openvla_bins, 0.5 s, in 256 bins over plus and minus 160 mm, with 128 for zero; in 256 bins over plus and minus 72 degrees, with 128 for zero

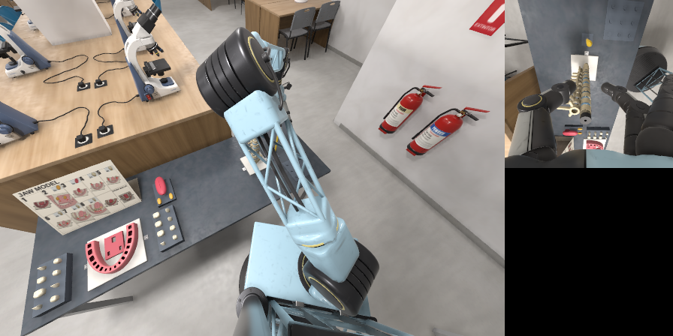R 102 -276 895, 1 56 82, 49 72 -50, 45, tips 0 -35 176, 30 125 157, 0 33 178, -30 125 157. Camera 998, 0 -54 -84

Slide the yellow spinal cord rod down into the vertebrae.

168 118 155 126 113 101 76 128 128 128 128 128 128 128 128 128 128 128 128
